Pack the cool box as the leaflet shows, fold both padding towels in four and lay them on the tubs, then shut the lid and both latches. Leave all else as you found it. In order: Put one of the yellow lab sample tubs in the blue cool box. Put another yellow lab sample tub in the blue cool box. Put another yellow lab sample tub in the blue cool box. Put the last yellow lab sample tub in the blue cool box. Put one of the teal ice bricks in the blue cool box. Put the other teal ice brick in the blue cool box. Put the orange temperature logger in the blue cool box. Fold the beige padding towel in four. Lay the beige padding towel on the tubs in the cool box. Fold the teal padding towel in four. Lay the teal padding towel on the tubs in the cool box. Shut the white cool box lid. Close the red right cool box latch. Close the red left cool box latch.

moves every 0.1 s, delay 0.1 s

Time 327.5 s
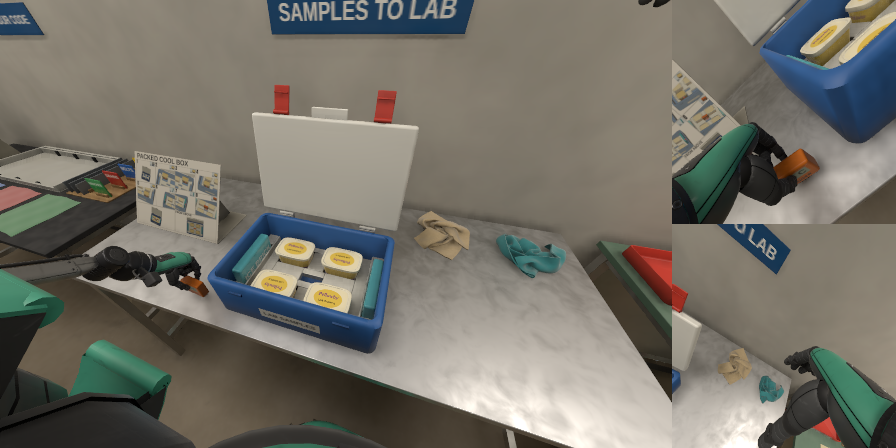C541 R596491338500600500534500594096t515488623i521606624m504606625r487607622l472604602e602498252 L391639348501600499460500408009t515471624i515438625m506456565r491459557l479460552e377539263 E520540

L500454500m500499498r499499499l500499499e497490477
L501454501e498493477
L504454501500499499500e499492481
L508456501500498499500e500489485
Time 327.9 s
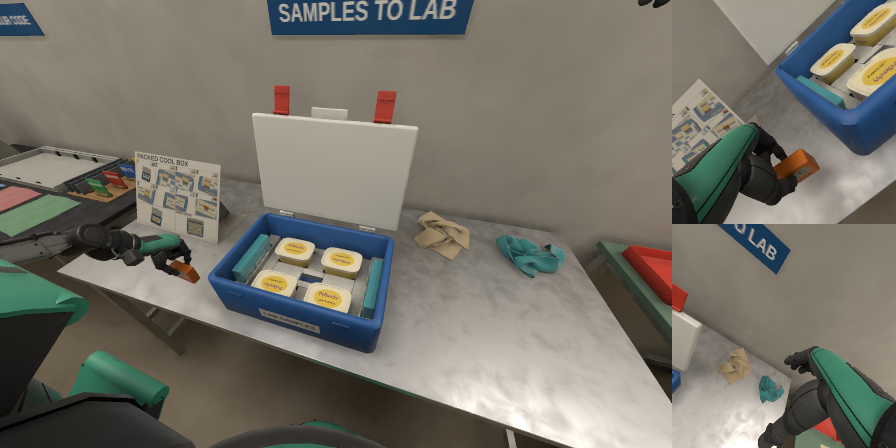C541 R596491338500600500534500594096t515488623i521606624m504606625r487607622l472604602e602498253 L391621349500600500460500408010t515471624i515438625m506455563r490458556l478459551e376535254 E520540

L513457501r500498499l500499500e500491487
L518460502500498500500
L526467505500498500500
L534481505499498500500
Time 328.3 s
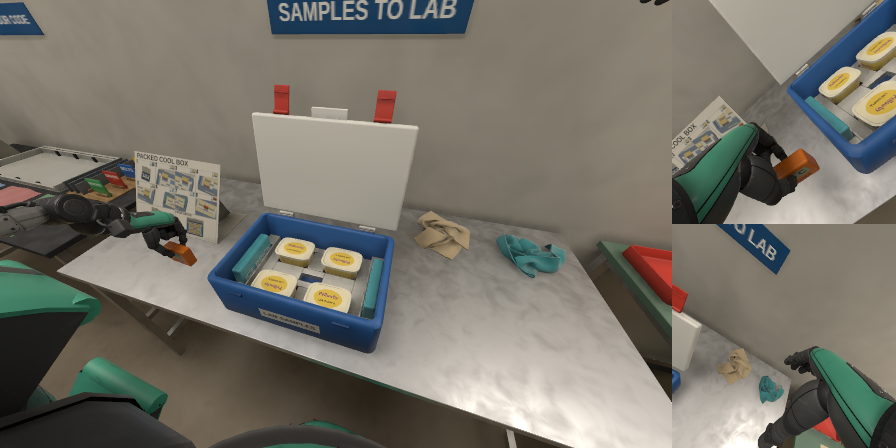C541 R595490338500600500534500594096t515488623i521606624m504606625r487607622l472604602e601498252 L397604349501600500463501407010t515471624i515438625m506455563r490457556l478458551e376531248 E520540

L541489507500498500500
L543494506500498500500
L545498505500498499500
L545499504500498499500
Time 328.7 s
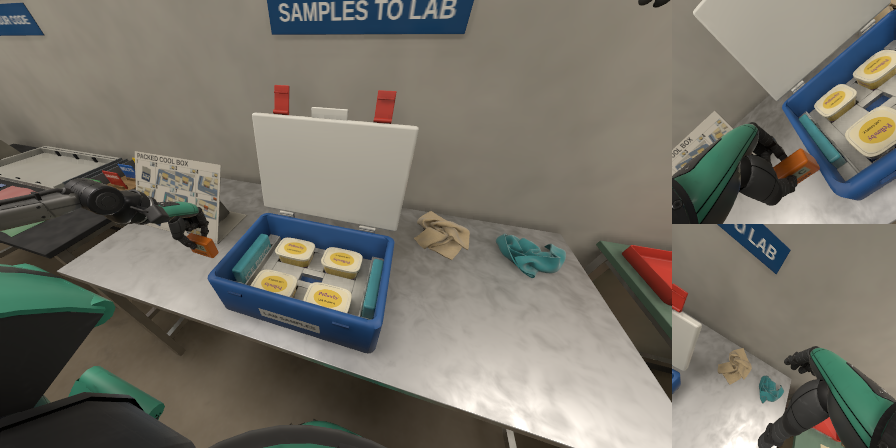C541 R596491338500600500534500594096t515488623i521606624m504606625r487607622l472604602e602498252 L414600352501600500466500406010t515471624i515438625m506455563r490457556l478458551e376529252 E520540

L545499504500498500500
L544498503500498500500
L544499502
L545499502500498500500
